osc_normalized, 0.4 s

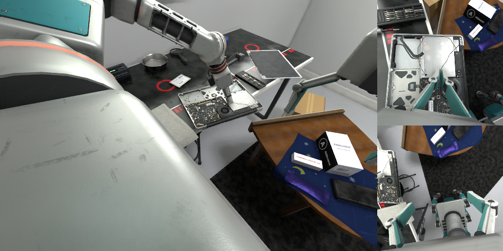R 493 47 254, 0 0 -100, 0 -100 0, 144. L 622 372 40, 37 -20 -91, -47 -88 0, 4. Camera 159 61 511, 38 50 -78, 80 -61 0

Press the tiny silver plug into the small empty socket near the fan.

[0.000, 0.000, 0.000, 0.000, 0.000, 0.000, -1.00, 0.002, -0.001, -0.004, 0.000, 0.000, 0.000, 1.00]
